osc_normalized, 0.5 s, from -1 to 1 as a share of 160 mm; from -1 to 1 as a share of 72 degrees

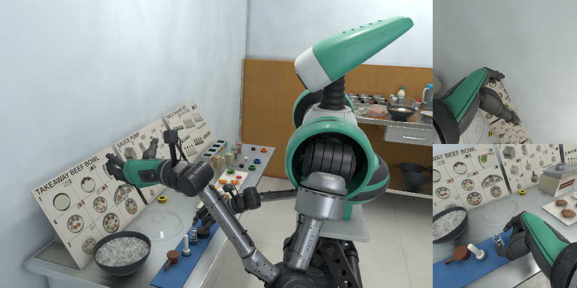R 398 -51 71, 51 51 -69, 70 -71 0, 24, tips 15 20 124, 15 75 125, 6 43 74, -10 40 66, -22 39 59. L 477 248 471, 56 -83 10, -81 -51 28, 96, tips 15 12 123, 21 -106 124, 4 -106 125, -13 -107 122, -28 -104 102. Base. Camera 83 987 797, 22 -91 -35, -97 -24 1

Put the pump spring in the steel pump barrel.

[0.070, 0.066, -0.105, 0.000, 0.000, 0.000, 0.57, 0.001, -0.008, 0.003, 0.000, -0.006, 0.004, 0.000, 0.000, 0.000, 0.000, 0.001, -0.002, 0.004, 0.000, 0.008, 0.000, 0.000, 0.000, 0.000, 0.000, 0.000, -1.00, 0.000, 0.000, 0.000, 0.000, 0.000, 0.000, 0.000, 0.000, 0.000, 0.000, 0.000, 0.000, 0.000, 0.000, 0.000, 0.000, 0.000, 0.000]
